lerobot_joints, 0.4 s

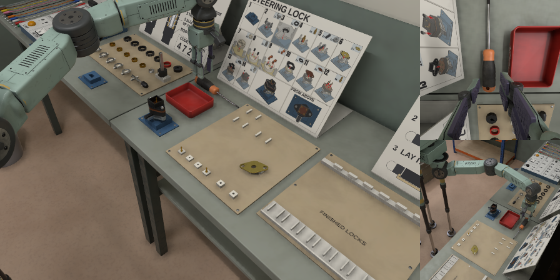R joints -27 100 90 52 82 96 71, 894 5 67, -1 0 -100, -99 12 1, 38. Torso joints 600. Base. Camera 154 -678 682, 55 49 -68, 66 -75 0
{"j1.pos": -26.8, "j2.pos": 99.5, "j3.pos": 90.2, "j4.pos": 52.3, "j5.pos": 82.2, "j6.pos": 96.0, "j7.pos": 71.2, "grip.pos": 31, "t1.pos": 600.0, "forward.pos": 0.0, "left.pos": 0.0, "turn_left.pos": 0.0}

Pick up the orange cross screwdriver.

{"j1.pos": -27.4, "j2.pos": 98.6, "j3.pos": 90.6, "j4.pos": 53.8, "j5.pos": 82.9, "j6.pos": 94.2, "j7.pos": 69.9, "grip.pos": 31, "t1.pos": 599.9, "forward.pos": -0.1, "left.pos": 0.0, "turn_left.pos": 0.0}
